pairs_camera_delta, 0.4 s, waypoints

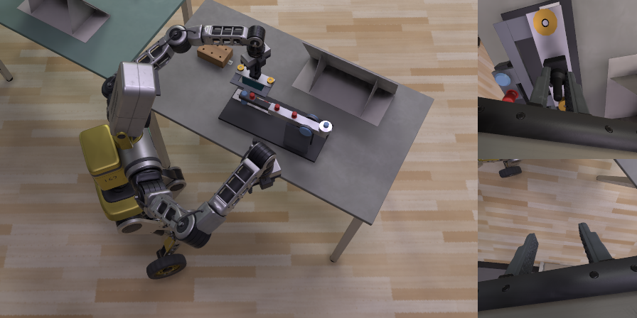R 67 84 1515, 1 44 90, 93 -33 15, 59. L 66 -351 1929, 2 44 90, 81 -54 25, 21. Base. Camera 1826, -1 -44 -90

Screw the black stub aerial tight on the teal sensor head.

R: position x=+0 y=+0 z=+0 | L: position x=-1 y=+1 z=-1 rotation rx=+0.4 ry=+21.6 rz=+44.5 grip=-21 | base forward=+0 left=+0 turn_left=+0.0
